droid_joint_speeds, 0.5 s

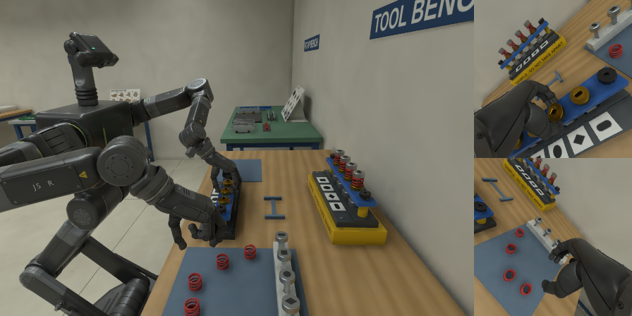R joints 115 84 -104 103 93 -61 2, 463 -425 1021, 0 0 -100, 95 30 0, 44, tips 15 17 124, 24 76 125, 7 76 125, -10 40 67, -22 40 59. L joints 109 10 -112 105 62 -71 102, 469 -39 938, 1 0 -100, -100 3 -1, 36, tips 15 -20 124, 24 -71 125, 5 -71 125, -9 -42 56, -23 -42 51. Torso joints 280. Base. Camera 591 -854 1359, -9 93 -35, 100 8 -4

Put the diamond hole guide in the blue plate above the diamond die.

[0.00, 0.00, 0.00, 0.00, 0.00, 0.00, 0.00, 0.54, 0.000, 0.000, 0.000, 0.000, 0.000, 0.000, 0.000, 0.000, 0.000, 0.000, 0.000, 0.000, 0.000, 0.000, 0.000, 0.00, 0.00, 0.00, 0.00, 0.00, 0.00, 0.00, 0.46, 0.000, 0.018, 0.000, 0.000, -0.015, 0.000, 0.002, -0.018, -0.001, 0.001, 0.005, 0.013, -0.001, 0.000, 0.007, 0.000, 0.000, 0.000, 0.000]
